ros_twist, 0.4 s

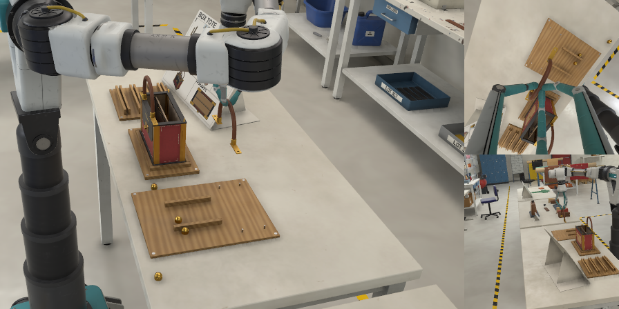R 450 -116 270, -1 0 -100, -99 13 1, 5, tips 0 -14 199, 5 3 197, -5 3 197. Base. Camera -138 -1256 909, 41 75 -53, 90 -43 8

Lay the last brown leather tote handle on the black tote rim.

twist: {linear: {x: -0.033, y: 0.146, z: 0.003}, angular: {x: 0.02, y: 0.01, z: 0.00}}
gripper: {position: 0.012}
thumb: {thumb_x: 0.000, thumb_y: 0.000, thumb_z: 0.000}
index: {index_x: 0.000, index_y: 0.000, index_z: 0.000}
middle: {middle_x: 0.000, middle_y: 0.000, middle_z: 0.000}
cmd_vel: {linear: {x: 0.000, y: 0.000}, angular: {z: 0.000}}
